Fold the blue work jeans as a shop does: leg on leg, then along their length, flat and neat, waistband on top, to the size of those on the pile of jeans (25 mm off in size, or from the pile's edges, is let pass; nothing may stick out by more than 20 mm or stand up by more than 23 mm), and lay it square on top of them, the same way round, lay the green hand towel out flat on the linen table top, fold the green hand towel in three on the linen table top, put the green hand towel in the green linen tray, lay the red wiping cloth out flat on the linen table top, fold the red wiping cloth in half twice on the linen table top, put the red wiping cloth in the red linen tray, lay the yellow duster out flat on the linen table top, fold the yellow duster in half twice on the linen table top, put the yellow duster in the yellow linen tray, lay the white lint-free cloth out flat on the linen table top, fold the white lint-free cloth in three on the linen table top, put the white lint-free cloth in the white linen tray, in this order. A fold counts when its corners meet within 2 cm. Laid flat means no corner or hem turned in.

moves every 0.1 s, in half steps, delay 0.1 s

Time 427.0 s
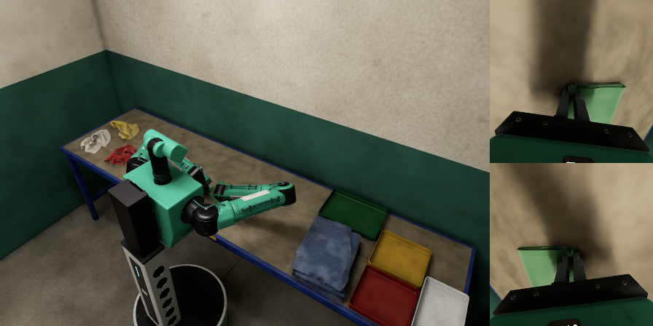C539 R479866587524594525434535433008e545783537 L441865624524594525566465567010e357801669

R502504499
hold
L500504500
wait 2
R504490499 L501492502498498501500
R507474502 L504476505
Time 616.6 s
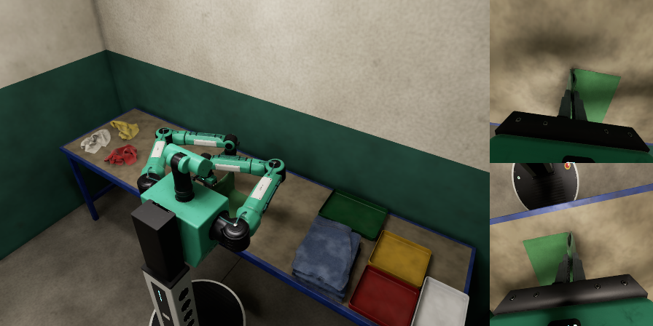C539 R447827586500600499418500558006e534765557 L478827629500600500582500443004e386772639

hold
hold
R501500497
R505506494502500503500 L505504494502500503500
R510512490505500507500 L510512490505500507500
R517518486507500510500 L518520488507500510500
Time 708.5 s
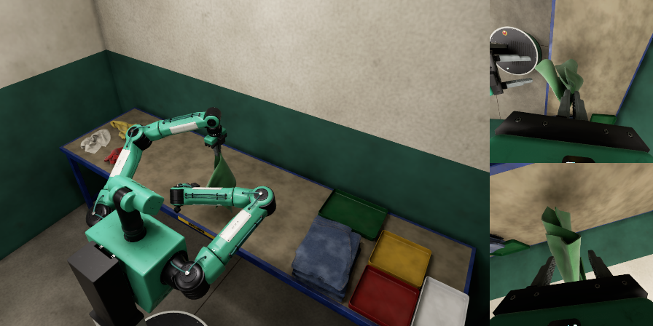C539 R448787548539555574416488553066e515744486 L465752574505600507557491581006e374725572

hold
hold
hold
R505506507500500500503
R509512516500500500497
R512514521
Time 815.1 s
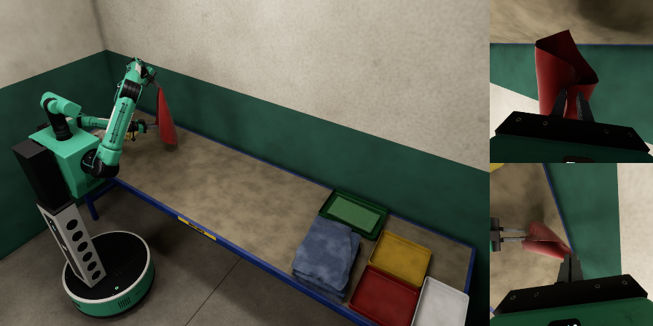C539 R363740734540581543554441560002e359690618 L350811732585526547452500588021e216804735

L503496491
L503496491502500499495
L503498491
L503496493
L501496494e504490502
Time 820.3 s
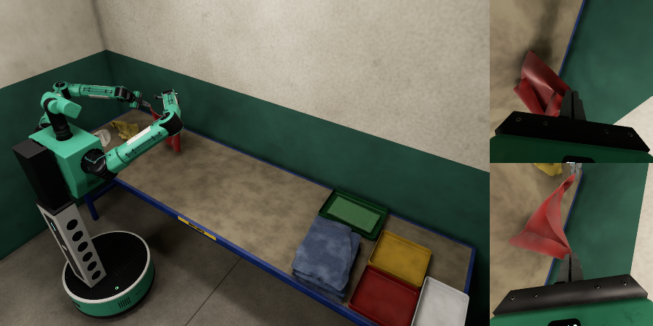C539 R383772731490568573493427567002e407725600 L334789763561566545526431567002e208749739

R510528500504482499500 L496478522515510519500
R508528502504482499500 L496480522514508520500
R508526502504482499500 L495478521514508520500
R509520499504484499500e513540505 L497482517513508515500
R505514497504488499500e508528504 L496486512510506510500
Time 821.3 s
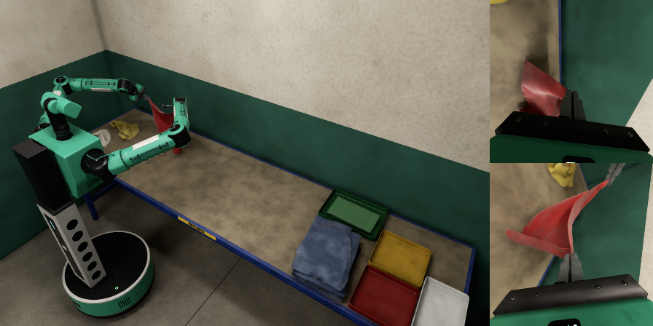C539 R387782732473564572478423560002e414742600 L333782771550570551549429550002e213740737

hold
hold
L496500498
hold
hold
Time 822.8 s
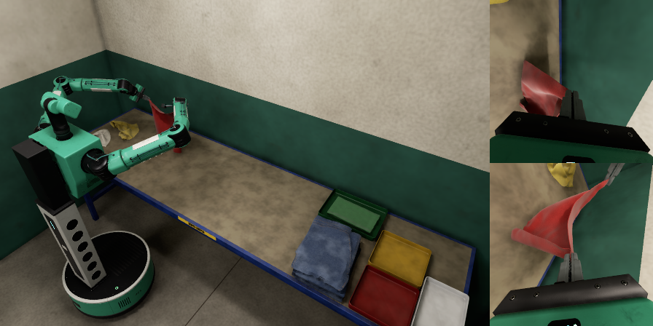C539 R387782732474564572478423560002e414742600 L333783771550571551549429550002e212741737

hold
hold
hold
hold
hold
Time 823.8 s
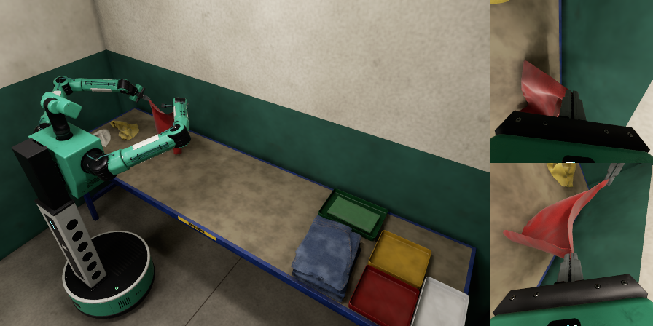C539 R387782732474564572478423560002e414742600 L333783771550570551549429550002e212741737

hold
hold
hold
hold
hold
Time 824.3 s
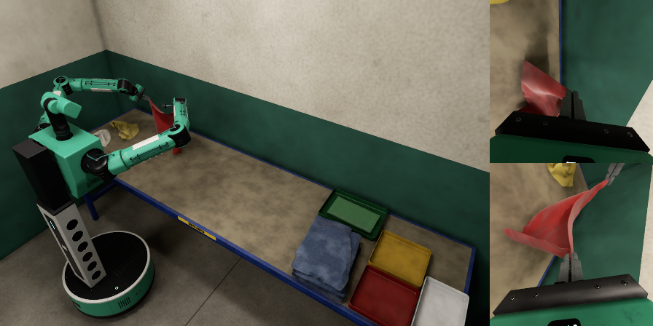C539 R387782732474564572478423560002e414742600 L333783771550570551549429550002e212741737

hold
hold
hold
hold
hold
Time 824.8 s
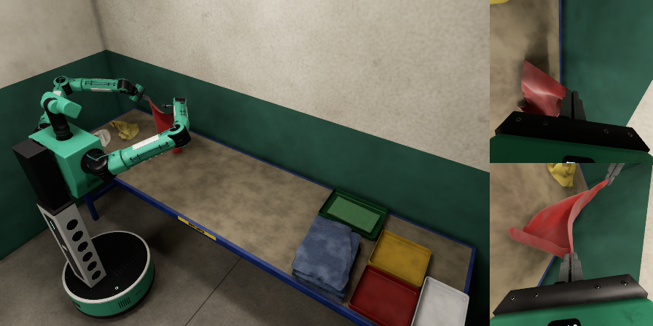C539 R387782732474564572478423560002e414742600 L333783771550570551549429550002e212741737

hold
R499496498498494494500 L499496498
R499494498498488487500 L499494498498500501500
R496494498496484481500 L497494499
R496494498496482476500 L497494499499498503500
R498492497496480476500 L497492499499496503500
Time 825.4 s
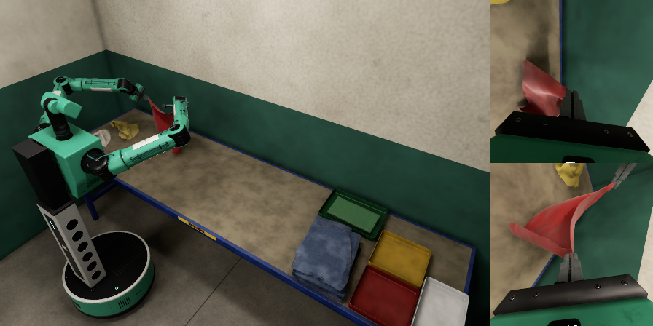C539 R387782732474567569467427559002e413741601 L333782771549571550550430551002e213740737

R499492496496480476500 L497492499497498502500
R501494497497480475500 L497492499497498502500
R499492498496480473500 L497492499
R499492498495480475500 L496490498498498501500
R501492497495480475500e488486521 L496490498498498501500
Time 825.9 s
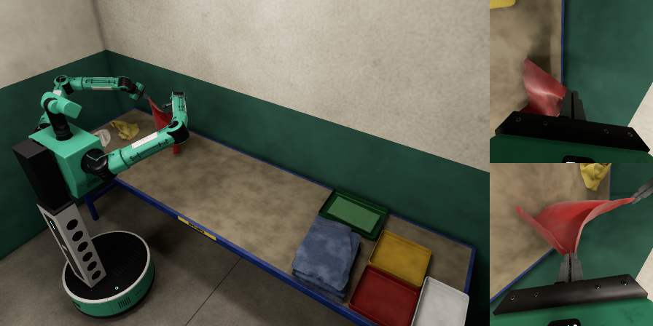C539 R388781732478575562441439553002e411739605 L333781772547573550550432553002e214739737

R501494497496480476500e486486519 L497492499498498504500
R501494497496480476500 L497492499498498504500
R501494497497480475500 L497492499498498501500
R501492497496480473500 L499492498498498501500
R501492497495480475500 L498492497497498502500
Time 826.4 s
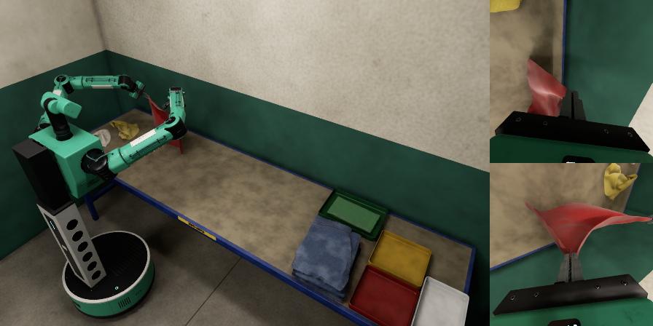C539 R388779732485582555420457542002e408735609 L332779772544575549550434556002e215738736

R501490497496480476500 L498492497497498502500
R501492497496480476500 L497492499498498501500
R501492497496480473500 L497492499499498503500
R501492497496480473500 L497492499498498504500
R501492497496480476500e486486515 L497494499497496502500
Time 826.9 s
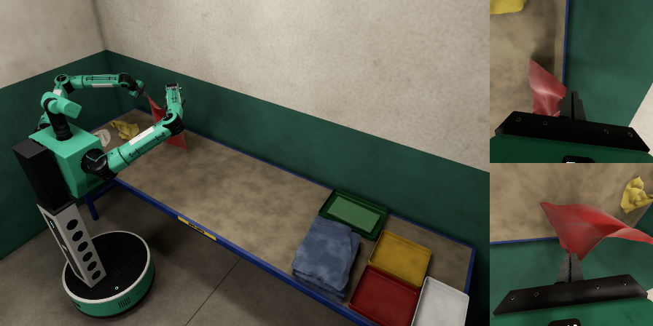C539 R389777732495587550406480526002e405732612 L332777772542577548551436558002e216737736

R503492498496480476500e486486515 L497494499
R503490498496478476500e487490514 L496492498498498501500
R502494496494476477500e490496514 L496492498497498502500
R499496496494476480500e492498513 L499494498497498502500
R501496497495476482500e492498513 L499496498498498504500
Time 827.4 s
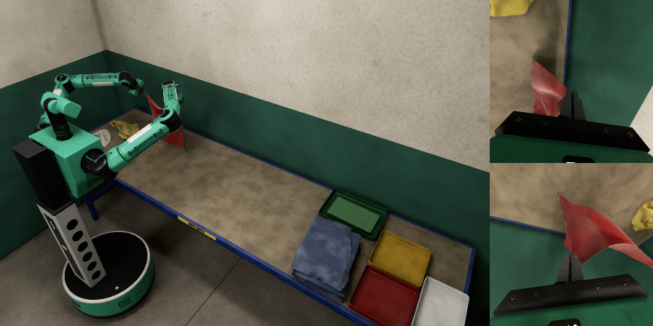C539 R389776732505589546400502506002e403728614 L331776772539579547550439561002e217736736

R502496496494476480500 L497496499498498504500
R502494496494476480500 L496496498497498502500
R501494497494476480500 L498496497497498502500
R501496497495474479500 L499494498497498502500
R501496497496474481500 L499494498498496501500
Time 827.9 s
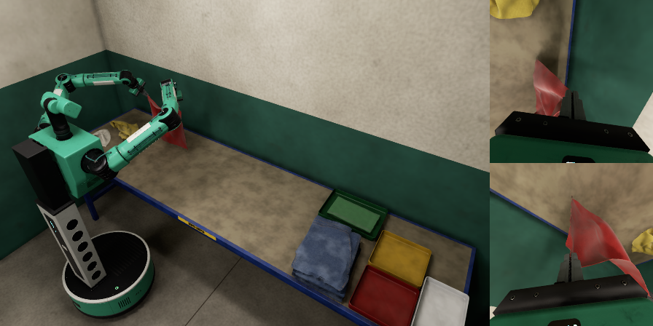C539 R390775732511590542403520483002e401727616 L331776773536581546551442564002e218735736

R502496496495474482500 L497496499498496501500
R502496496494476480500 L497496499497498502500
R502496496494476480500 L497496499497498502500
R501494497494476480500e491494508 L496496498497498502500
R501494497494476480500e491492508 L496494498497498502500
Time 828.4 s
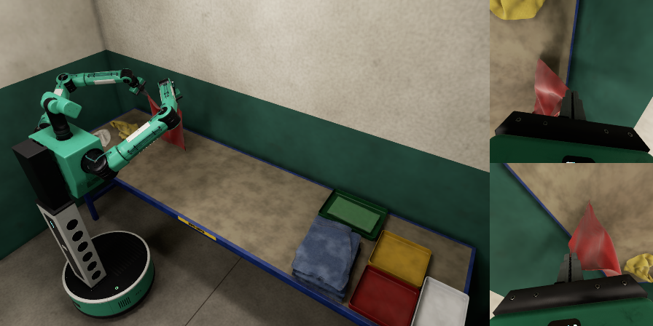C539 R391775732518590541415535460002e400726617 L331775773533583544550444567002e220735736

R501496497494476480500e493496507 L497494499497498502500
R502498496494474480500e495500506 L497496499498498504500
R502496496494474480500e495500506 L499496498498498504500
R502494496495476482500e495498506 L499494498497496502500
R501494497495476482500
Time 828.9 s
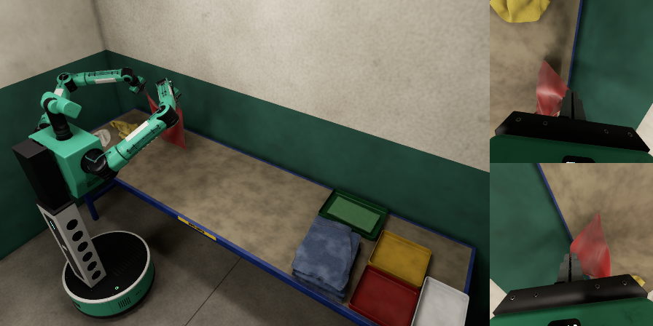C539 R391774731524588540435546439002e398724618 L330774774530585543550448569002e221734735

R501496497496480483500 L497496499498498501500
R499496498498486490500
R499496498498492494500 L499498498498500501500
R501498497499498498500
hold
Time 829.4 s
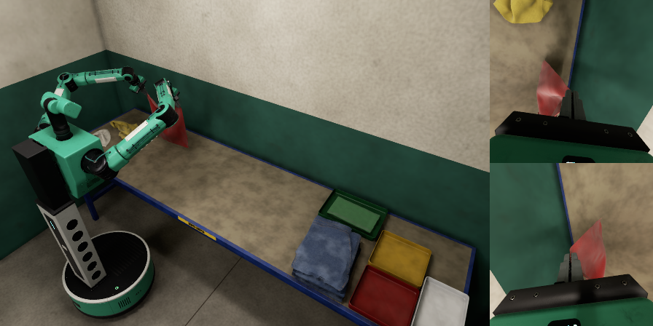C539 R391773731529587541451550429002e398723618 L330774774529586542549450571002e222734735

hold
hold
hold
hold
hold
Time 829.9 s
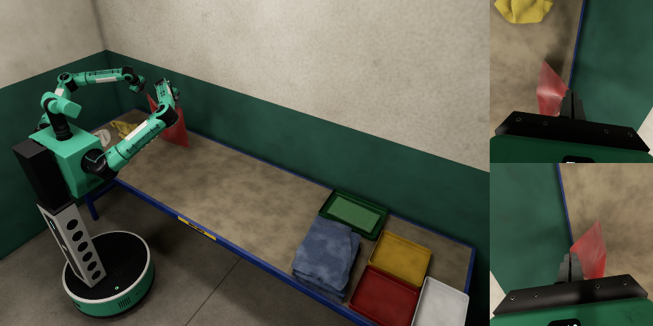C539 R392774731529587541451550429002e398723618 L330774774529586541550450571002e222734735

hold
hold
hold
hold
hold
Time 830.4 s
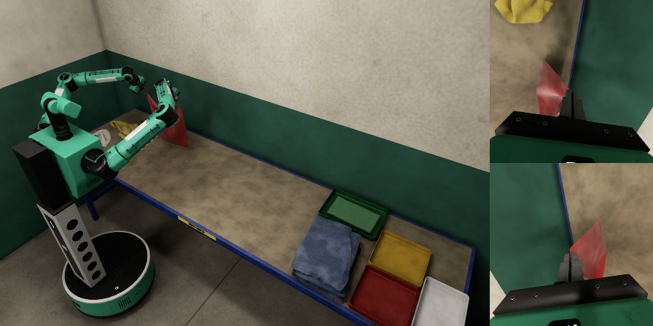C539 R392774731529587541451550429002e398723618 L330774774529586541550450571002e222734735

hold
hold
hold
hold
hold
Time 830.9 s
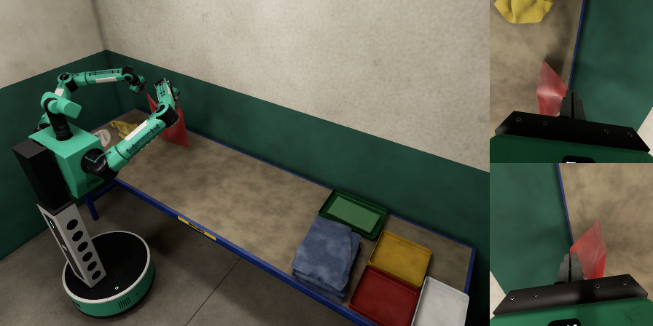C539 R392774731529587541451550429002e398723618 L330774774529586541550450571002e222734735

R505500504502500499500 L502500506502500499500
R514504510503500498500 L506504515503500498500
R521508517505500497500 L510508525503500498500e514504503
R526510521505498497500 L511508529505500497500
R528510519505498497500 L510510532507500495500
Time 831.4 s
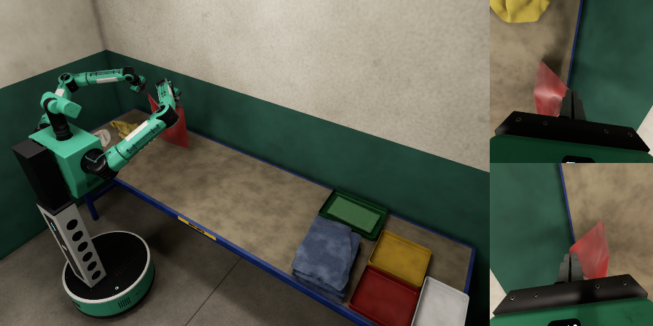C539 R394775734530585543451552430002e398724619 L331775777530585543549448570002e223734735

R527514518507500495500 L511514529505500497500
R520520511 L505520521503500498500
R511528502 L500526510503500498500
R503532493502500499500e502512503 L492532498
R495530486 L489532488
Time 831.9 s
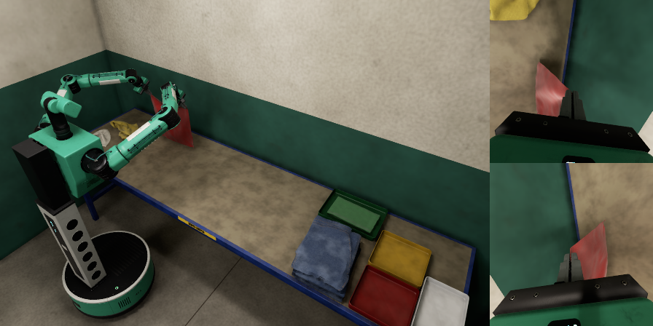C539 R400780738531583546453555431002e399729621 L333780785532583546547444568002e225738737

R487520477 L482522481e488506501
R483516468 L479516473
R479510466 L477510467
R479506466 L477508467
R477506467 L478506469
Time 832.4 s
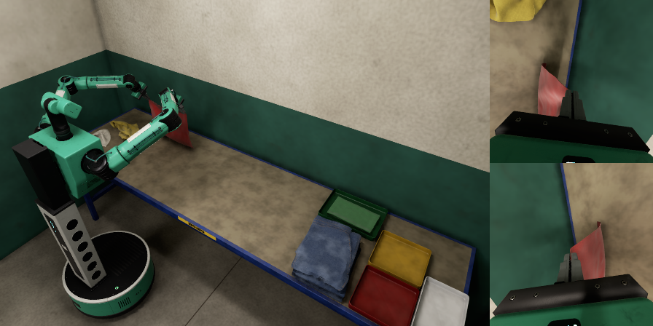C539 R397786732532583546453556432002e401729616 L329787780532583546547444568002e219739737

R477506467e505492487 L477506467
R477506467e504490488 L477506467
R477506467 L477506467
R483506473 L481504472
R489502481 L488502479
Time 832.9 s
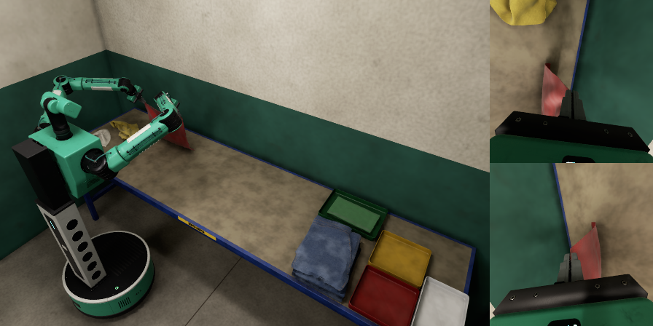C539 R391789724532583546453556432002e403726611 L323789771532583546547444568002e212739737

R495500489 L495500489
hold
R498498497 L499498498
R498498497
hold
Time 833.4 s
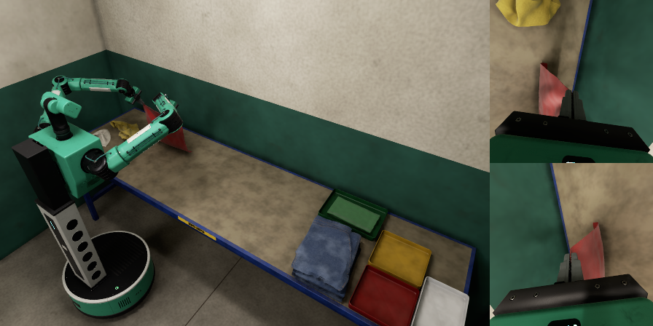C539 R390789722532583546453556432002e404726610 L321790769532583546547444568002e211739737

hold
hold
hold
hold
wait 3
R493506490 L493506490
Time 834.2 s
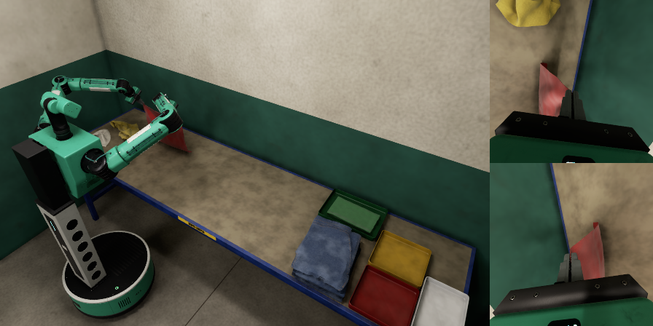C539 R390789722532583546453556432002e404726610 L321790769532583546547444568002e211739737

R487514482 L487514482
R485522474 L482522474
R481528469 L480526468
R480530468 L477530467e487506499
R478530469e504504495 L478530469
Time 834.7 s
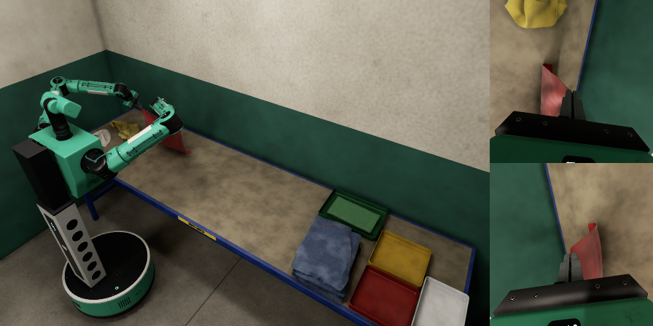C539 R386795716532583546453556432002e405727608 L317795763532583546547444568002e207741737

R480530468e502502496 L478530469
R479528466 L477530467
R477528467 L477530467
R477530467 L478530469
R480532468 L478532469
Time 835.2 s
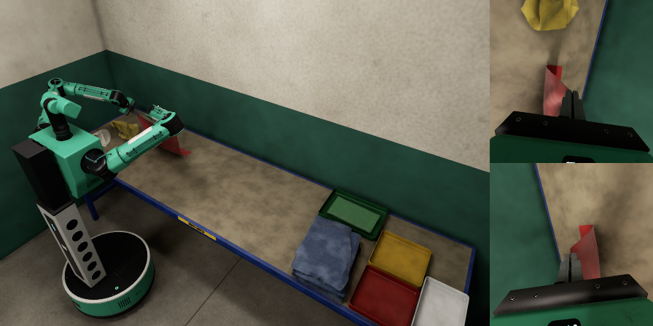C539 R381802709532583546453556432002e407728606 L312803756532583546547444568002e202744737

R480532468 L478532469
R480532468 L478532469
R478532469500498500500 L480532468500502500500
R479534470500496500500e506510501 L481532469500504500500
R479534470500496500500 L479532470500504500500
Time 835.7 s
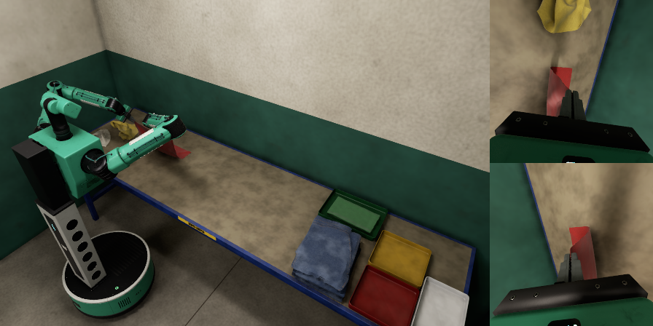C539 R375812700531583546454556431002e409732605 L306813747533583546548444567002e199748737

R479534470500496500500 L479534470498504501500
R479534470500496500500 L481536472498504501500
R481534472500496500500 L481534472500504500500e493512500
R481534469500496500500 L479534470500504500500
R481534469500496500500 L479532470500504500500
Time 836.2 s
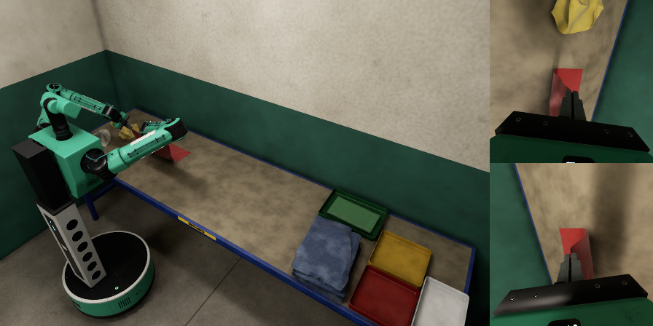C539 R370822693530583548456556430002e410736605 L301822740534583545550444566002e195752737

R481534469500496500500 L481534469500504500500
R481534472500496500500 L479534470500504500500
R481534472500496500500e503518508 L479534470500504500500
R482536471500496500500 L481534472500504500500
R482536471500494500500 L481534472500504500500
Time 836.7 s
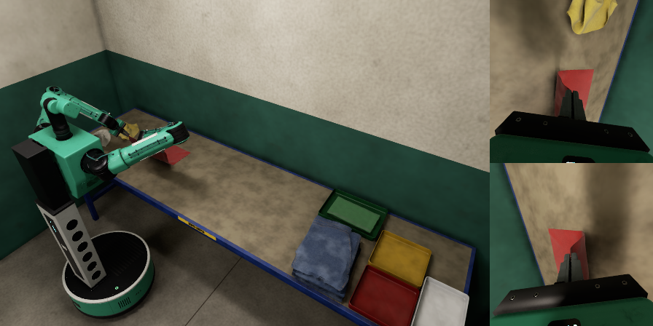C539 R365832685528583549459556428002e412741605 L296832733536583543553444564002e192757737

R481534472498494501500 L481536472500504500500
R481534472498496501500 L482536474499506503500
R481536472500496500500 L483536473e499516503
R483536473499494498500e508542504 L483534473500504500500e500516500
R483536473e512554496 L481536472500506500500
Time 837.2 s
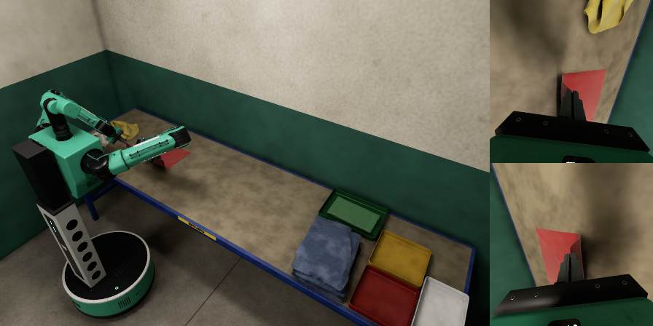C539 R360842678525583549462555426002e413749607 L291842726537583541556445562002e191763737

R482536474500496500500e510550498 L481536472498506501500
R481538472498494501500 L481538472498504501500
R481534472498494501500 L483534473500504500500
R482536471e507548495 L481536472498504501500
R482534471500496500500e508560487 L479534470498504501500
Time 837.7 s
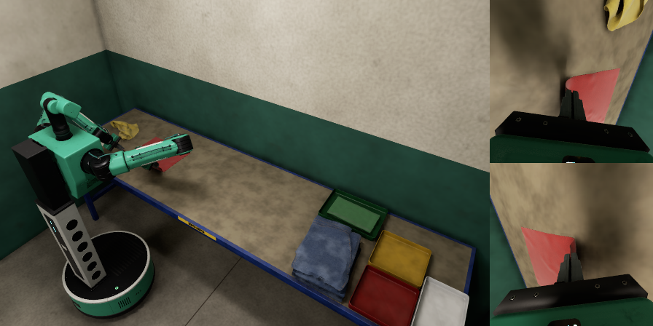C539 R355852671523584549465554424002e415760607 L286852719538584539559445560002e189770737

R481534469500496500500 L481532469498504501500
R479534470498496501500 L479532470499504503500e504520499
R478532472498496501500 L479532470
R479532470 L479532470500502500500e494534495
R485524474e499536496 L483524475500502500500e484536491
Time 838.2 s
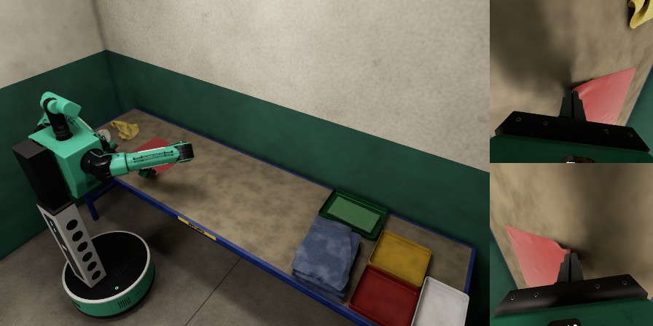C539 R351860664521585549467553422002e416773606 L281861712538585537561447558002e189776737

R488516479e502534489 L486514480e487528492
R494508487e502522492 L494506487
hold
hold
L499498498
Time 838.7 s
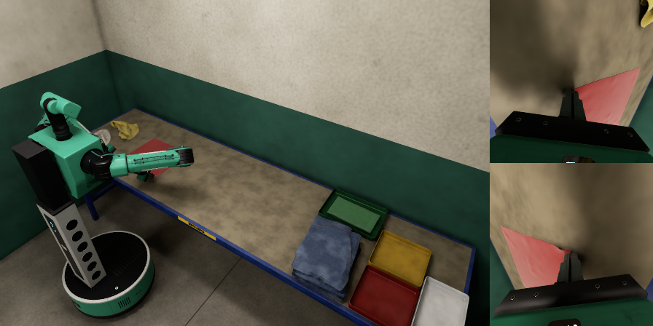C539 R348864660521585549467553422002e416779605 L279865708538585537562447558002e186782735

R499498498500500500514 L499500498500500500514
R499498498500500500506 L498498497500500500506
R498498497 L498496497500500500508
R499498496500500500504
R499496496500500500512 L499496498500500500506
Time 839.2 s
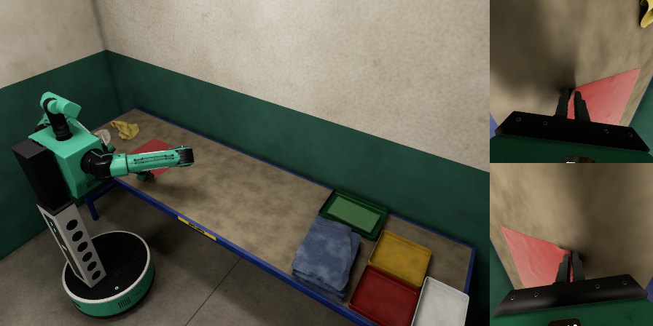C539 R348864660521585549467553422006e416779605 L278865708539585537562447558011e186782735

R499496496 L496496498
R498496494 L495496496
R501498487497500502500 L491498497497500502500
R503498483492500503500 L485498496495500506500
R504498481492500503500 L482498495495500506500
